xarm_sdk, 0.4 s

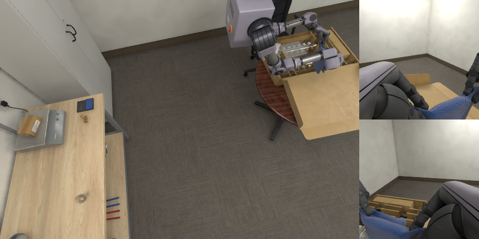R 645 -55 254, 4 65 -76, 98 12 15, 0, tips 13 34 125, 21 50 125, 5 45 63, -12 43 56, -28 40 51. L 641 65 256, 3 -65 -76, -98 13 -16, 0, tips 8 -40 126, 21 -55 127, 5 -44 67, -12 -41 59, -28 -39 54. Base. Camera -363 -1011 1386, -6 44 -89, 100 -5 -9
right.set_servo_cartesian([645.4, -55.1, 254.2, 168.7, -39.2, 104.3])
right.set_gripper_position(0)
right.move_thumb(13.0, 34.3, 125.5)
right.move_index(20.6, 49.8, 125.4)
right.move_middle(5.0, 44.8, 62.7)
right.move_ring(-11.8, 43.0, 55.7)
right.move_little(-27.7, 40.0, 50.7)
left.set_servo_cartesian([641.0, 64.7, 255.6, -168.4, -39.6, -105.1])
left.set_gripper_position(0)
left.move_thumb(8.3, -39.9, 125.6)
left.move_index(21.0, -54.6, 126.7)
left.move_middle(5.0, -44.5, 66.7)
left.move_ring(-11.6, -41.2, 59.2)
left.move_little(-27.5, -39.4, 53.6)
base.move(0.0, 0.0, 0.0)

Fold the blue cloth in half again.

right.set_servo_cartesian([645.4, -55.7, 254.4, 168.7, -39.2, 104.3])
right.move_thumb(16.4, 50.6, 119.5)
right.move_index(20.1, 36.7, 119.8)
right.move_middle(5.0, 44.6, 62.9)
right.move_ring(-11.6, 42.5, 55.9)
right.move_little(-27.3, 39.3, 51.4)
left.set_servo_cartesian([641.1, 64.3, 255.6, -168.3, -39.6, -105.0])
left.move_thumb(15.1, -52.5, 122.5)
left.move_index(20.1, -43.9, 122.8)
left.move_middle(5.0, -44.5, 66.1)
left.move_ring(-11.7, -41.2, 59.2)
left.move_little(-27.8, -39.3, 53.0)
base.move(31.4, 51.0, 4.1)
